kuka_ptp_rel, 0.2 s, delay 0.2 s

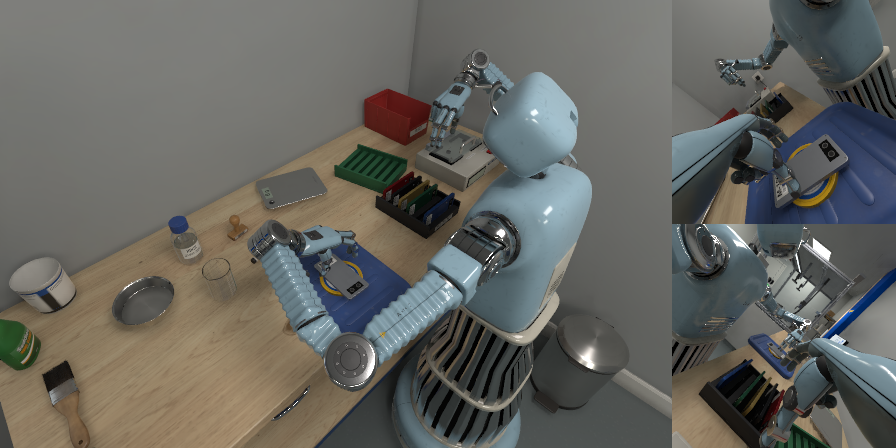R joints 44 70 -2 95 134 -101 -56, 400 -227 1116, -2 14 -99, -17 97 14, 108, tips 16 23 127, 26 156 127, 7 155 127, -9 63 71, -21 60 63. L joints 6 75 15 106 125 -93 -69, 349 299 987, 1 1 -100, 2 100 1, 86, tips 18 -52 128, 27 -155 128, 8 -154 128, -10 -63 71, -21 -61 62. Torso joints 365. Camera -133 725 1736, 54 -49 -69, -69 -72 -2

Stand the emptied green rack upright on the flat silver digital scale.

L: PTP_REL {A1 0.02, A2 0.04, A3 0.06, A4 0.05, A5 0.06, A6 -0.01, A7 0.09}
L: GRIP(84.5)
L: SET_index({index_x -0.9, index_y 1.4, index_z 0.0})
